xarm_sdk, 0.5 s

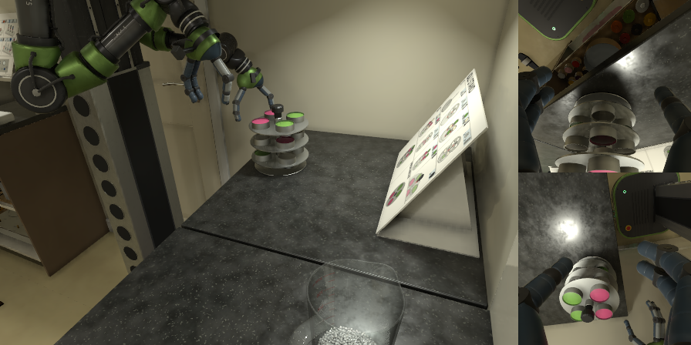R 305 -91 1129, 0 1 -100, -99 11 0, 69, tips 0 -43 145, 12 43 146, -12 42 146. L 249 240 968, 18 -19 -97, 71 70 0, 109, tips 0 64 146, 12 -62 147, -12 -63 147. Base. Camera 771 -762 1353, -41 78 -48, 90 43 -7
right.set_servo_cartesian([304.8, -91.1, 1128.8, -179.8, 0.5, -96.1])
right.set_gripper_position(463)
right.move_thumb(0.0, -43.3, 144.9)
right.move_index(11.5, 42.5, 146.5)
right.move_middle(-11.5, 42.5, 146.3)
left.set_servo_cartesian([248.9, 239.8, 968.5, -179.8, 15.2, 134.5])
left.set_gripper_position(738)
left.move_thumb(0.0, 63.9, 145.8)
left.move_index(11.5, -62.5, 147.0)
left.move_middle(-11.5, -62.8, 146.9)
base.move(0.0, 0.0, 0.0)

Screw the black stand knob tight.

right.set_servo_cartesian([303.4, -96.9, 1128.6, -179.8, 0.3, -95.4])
right.set_gripper_position(465)
right.move_thumb(0.0, -43.6, 144.9)
right.move_index(11.5, 42.9, 146.5)
right.move_middle(-11.5, 42.8, 146.3)
left.set_servo_cartesian([249.3, 240.3, 968.3, -179.7, 15.2, 134.5])
left.move_thumb(0.0, 63.1, 145.9)
left.move_index(11.5, -62.0, 146.9)
left.move_middle(-11.5, -63.1, 146.8)
base.move(0.1, 0.1, 0.0)
